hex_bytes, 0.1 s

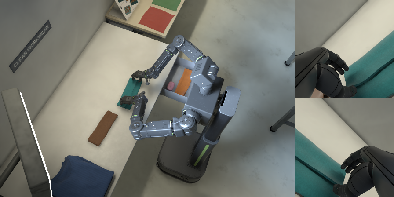R -37 1793 1165, -19 98 7, -92 -20 34, 33, tips 13 17 104, 17 62 106, 3 62 105, -10 62 102, -23 64 91. L -110 1791 964, -19 98 7, 92 20 -33, 33, tips 13 -16 104, 18 -62 105, 4 -62 105, -11 -63 102, -23 -64 92. Base. Camera 2641, 3 87 49, 100 -3 0

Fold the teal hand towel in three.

80B81E84F8008008009688008008008008008008008008008008008008008008007F97E985682B80681A963800800800800800800800800800800800800800800800800800800
